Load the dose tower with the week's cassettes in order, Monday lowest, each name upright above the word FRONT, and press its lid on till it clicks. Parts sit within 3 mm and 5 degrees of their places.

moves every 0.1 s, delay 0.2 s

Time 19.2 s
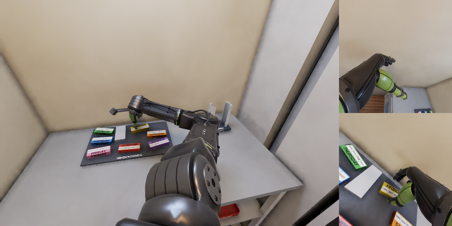C534 R451626413496599511466488593057t515511625i524583625m507583625r490540566l479539560e532584352 L396476236471559575590490542096t515512623i521394624m504394625r487393622l472396602e430503159 E421533

R500498499
hold
R501500499
R502503502
R503507505
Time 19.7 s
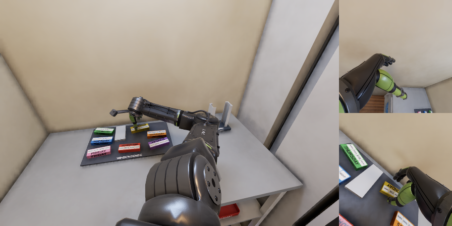C534 R451627413496599511466488593058t515510625i524583625m507583625r490540566l479539560e532584352 L396476236471559575590490542096t515512623i521394624m504394625r487393622l472396602e430503159 E421533

R503509506
R503510506
R502511503
R501511500
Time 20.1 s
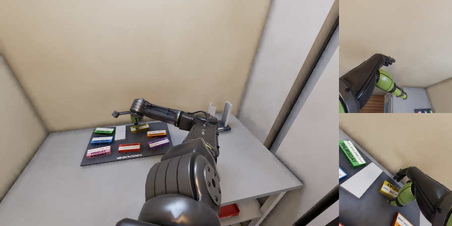C534 R452631415496599511465488593058t515510625i524583625m507583625r490540566l479539560e532585352 L396476236471559575590490542096t515512623i521394624m504394625r487393622l472396602e430503159 E421533

R501511499
R500510499
R500505499
hold
